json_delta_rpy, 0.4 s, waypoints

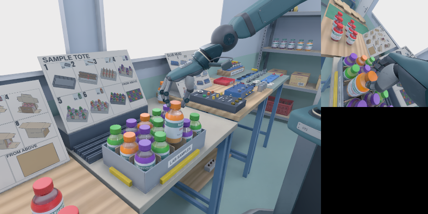R 583 -204 194, 9 -4 -99, 92 -38 10, 28, tips 15 24 125, 21 68 126, 4 66 125. Base. Camera 888 293 412, -42 -83 -37, -90 44 3

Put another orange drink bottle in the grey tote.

{"arm": {"position": {"x": 0.0, "y": 0.0, "z": -10.0}, "grip": 0.14, "thumb": {"thumb_x": 1.9, "thumb_y": 21.9, "thumb_z": -6.0}, "index": {"index_x": -0.8, "index_y": -14.2, "index_z": -4.1}, "middle": {"middle_x": 0.4, "middle_y": -6.1, "middle_z": -2.3}}}
